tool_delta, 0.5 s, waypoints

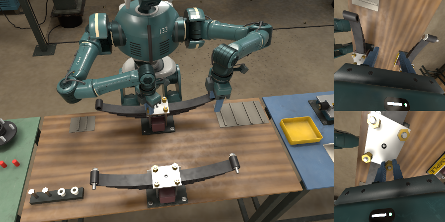R -70 861 718, 0 100 0, 66 0 -75, 18. L 182 692 616, 0 100 0, 14 0 -99, 57. Base. Camera 1004, 1 77 64, 100 -1 0

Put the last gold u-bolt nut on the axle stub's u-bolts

R499501501500500535512 L500500500 B500500500
